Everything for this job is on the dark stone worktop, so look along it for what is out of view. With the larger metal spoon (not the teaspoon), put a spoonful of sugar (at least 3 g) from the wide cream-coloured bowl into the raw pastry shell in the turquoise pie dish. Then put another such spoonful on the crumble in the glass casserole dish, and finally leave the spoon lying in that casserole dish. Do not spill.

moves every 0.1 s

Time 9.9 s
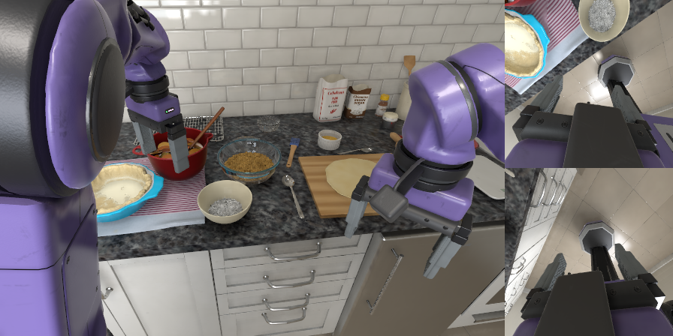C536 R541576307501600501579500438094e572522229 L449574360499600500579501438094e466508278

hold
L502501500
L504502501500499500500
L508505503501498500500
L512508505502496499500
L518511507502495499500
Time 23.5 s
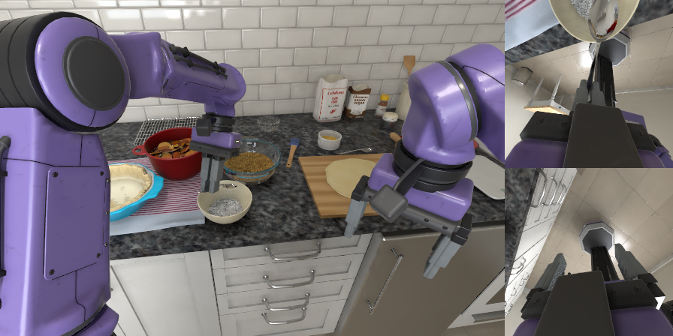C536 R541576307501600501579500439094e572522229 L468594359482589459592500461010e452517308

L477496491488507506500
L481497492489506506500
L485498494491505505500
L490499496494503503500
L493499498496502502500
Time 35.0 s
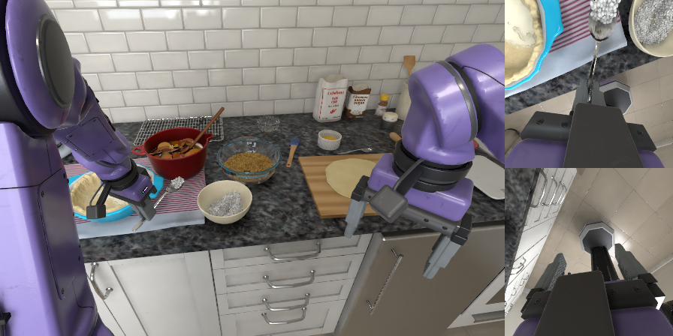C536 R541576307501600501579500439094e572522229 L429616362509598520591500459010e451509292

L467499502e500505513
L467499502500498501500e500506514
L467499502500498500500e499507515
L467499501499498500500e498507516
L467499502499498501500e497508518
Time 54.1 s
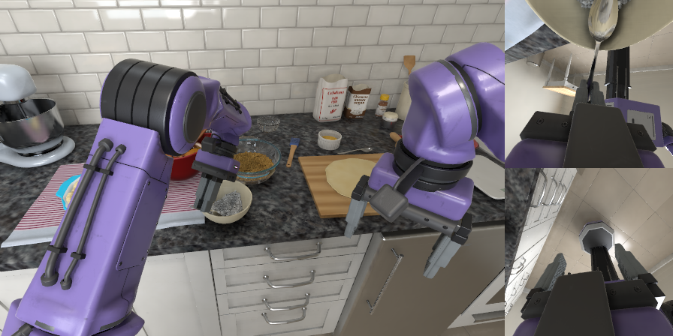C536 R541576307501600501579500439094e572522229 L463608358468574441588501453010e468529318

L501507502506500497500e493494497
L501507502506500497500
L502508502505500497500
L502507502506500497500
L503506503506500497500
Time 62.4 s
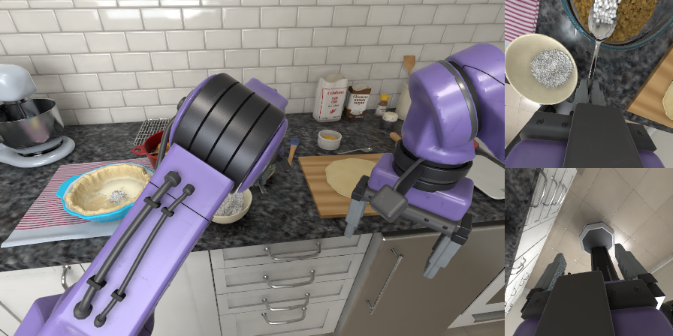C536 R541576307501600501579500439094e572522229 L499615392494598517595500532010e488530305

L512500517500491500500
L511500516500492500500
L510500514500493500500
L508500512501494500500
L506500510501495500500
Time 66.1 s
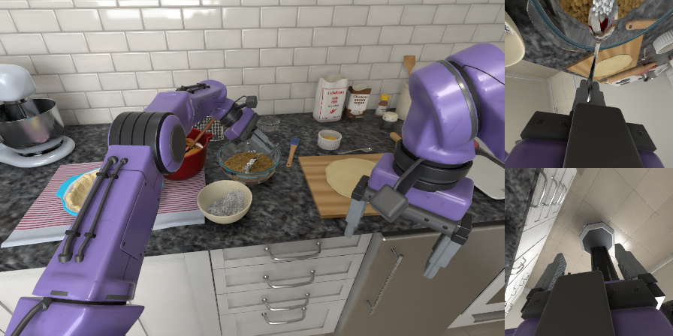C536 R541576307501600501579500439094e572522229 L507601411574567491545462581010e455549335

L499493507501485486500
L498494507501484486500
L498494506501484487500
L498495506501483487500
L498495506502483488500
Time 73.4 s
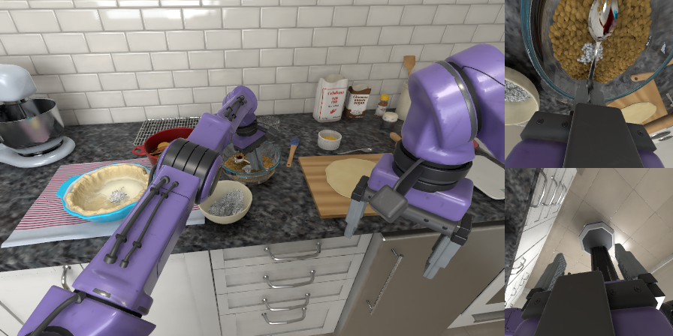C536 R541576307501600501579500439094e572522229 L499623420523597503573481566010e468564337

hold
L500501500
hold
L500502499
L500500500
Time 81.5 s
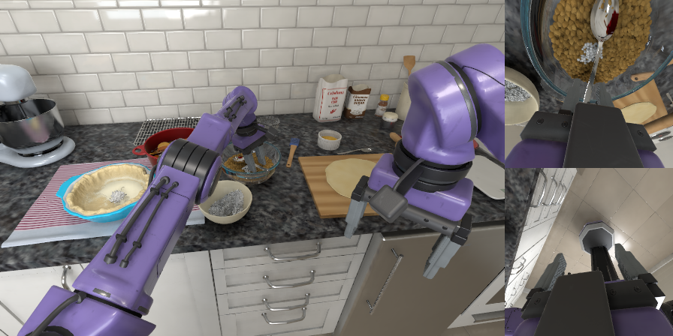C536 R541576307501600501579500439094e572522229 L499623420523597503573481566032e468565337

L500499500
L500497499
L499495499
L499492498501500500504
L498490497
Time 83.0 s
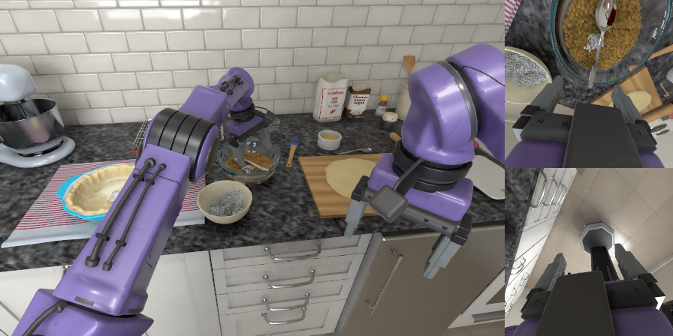C536 R541576307501600501579500439094e572522229 L497609415523597503573480565094e469549332

hold
hold
hold
hold
hold
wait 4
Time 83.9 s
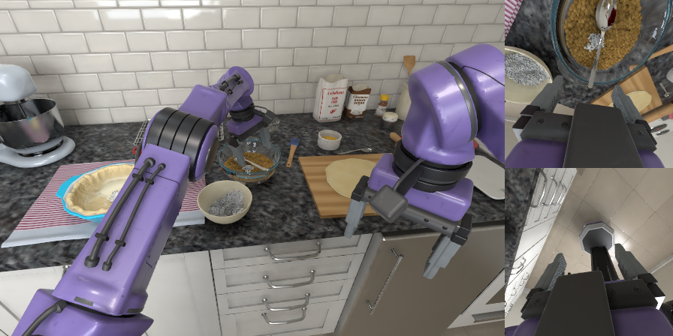C536 R541576307501600501579500439094e572522229 L497609415523597503573481566094e469549332

L499498497500501501500
L496496494500502501500
L493493490500504502500
L490490485500505502500
L487487480500507503500
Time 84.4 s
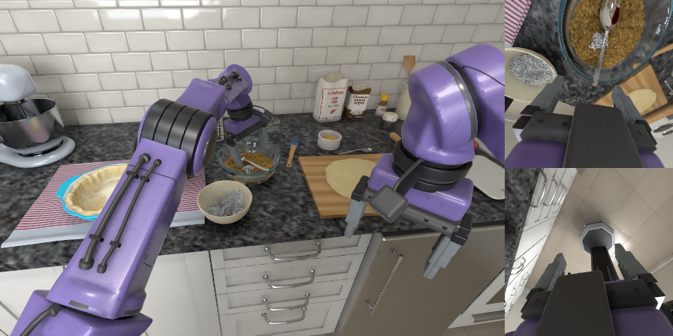C536 R541576307501600501579500439094e572522229 L494607412521598502576482562094e469544329

L484484476500508504500
L482482473500509505500
L480480471500510505500
L478479469500511505500e501470472
L477479467500511505500e501471470
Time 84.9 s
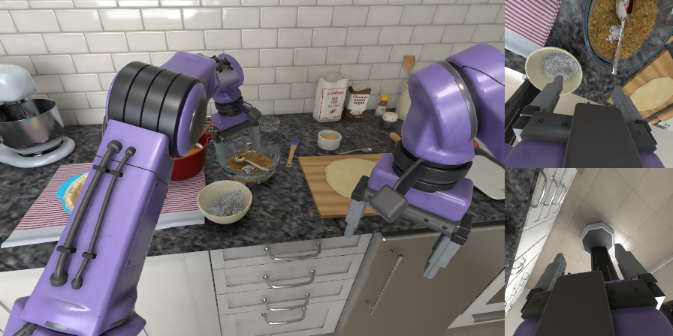C536 R541576307501600501579500439094e572522229 L485599400515599501586487550094e468529318

L477478467500511506500e499473469
L478478467500511506500e496476470
L478480468500512506500e496479470
L478482469500511506500
L479482471500510505500
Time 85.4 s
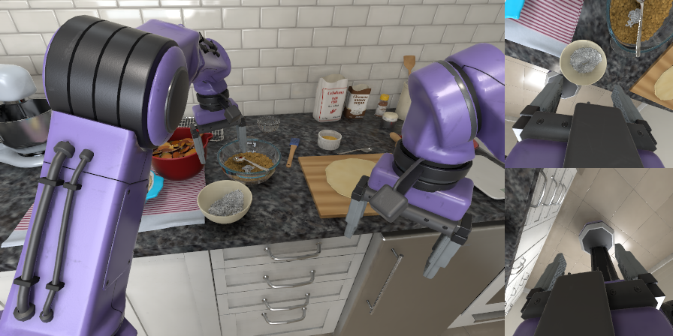C536 R541576307501600501579500439094e572522229 L475589385506600500594494534094e467517304

L481482473499509505500
L484485477499508504500
L486488481499507504500
L490491487
L494494491500503502500
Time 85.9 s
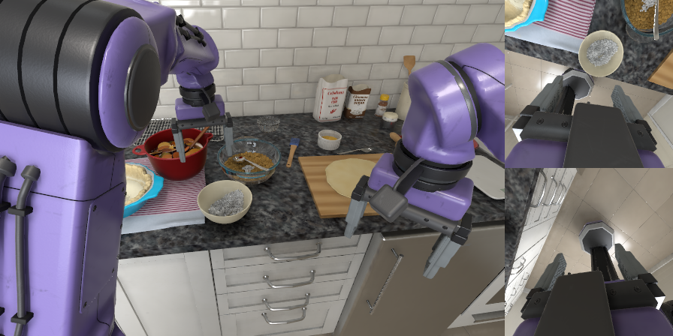C536 R541576307501600501579500439094e572522229 L467583375500600500598500522094e465512294

hold
L499499498
hold
hold
hold
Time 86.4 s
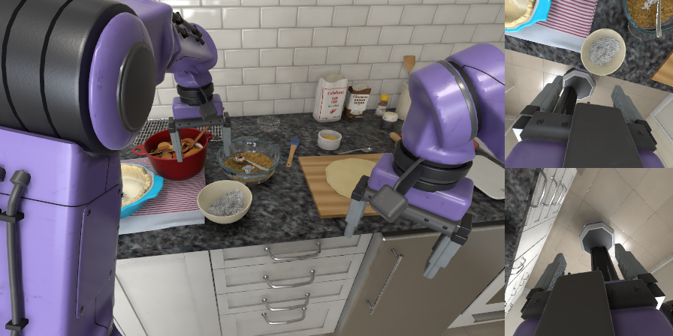C536 R541576307501600501579500439094e572522229 L466582374499600500598501521094e465511292

hold
hold
hold
hold
hold
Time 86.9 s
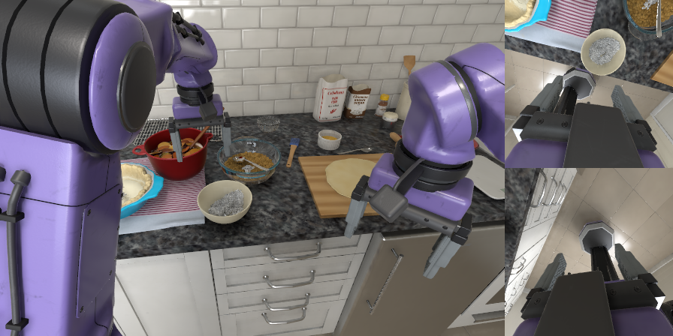C536 R541576307501600501579500439094e572522229 L466582374499600500598501521094e465511292

done
